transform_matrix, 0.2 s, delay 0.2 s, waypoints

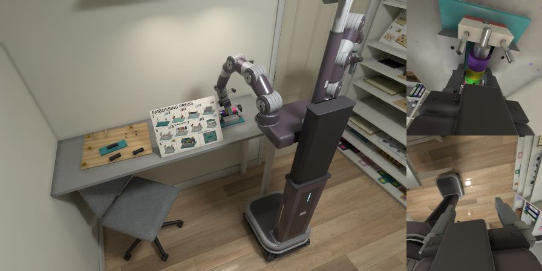R 231 -471 329, 0 0 -100, 0 -100 0, 94. L 492 213 70, 0 -29 -96, 100 -1 0, 49. Base. Camera -840 837 1094, 73 -23 -65, -34 -94 -5
right matrix: 1.000 0.000 -0.002 0.231 0.000 -1.000 0.000 -0.471 -0.002 0.000 -1.000 0.329; gripper: 0.094
left matrix: 0.007 1.000 -0.004 0.492 0.957 -0.008 -0.289 0.213 -0.289 -0.002 -0.957 0.070; gripper: 0.049
base: 0.000 0.000 0.000

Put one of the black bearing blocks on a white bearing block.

right matrix: 1.000 0.000 -0.001 0.231 0.000 -1.000 0.000 -0.472 -0.001 0.000 -1.000 0.329
left matrix: 0.016 1.000 -0.005 0.492 0.958 -0.017 -0.285 0.213 -0.285 -0.001 -0.958 0.080
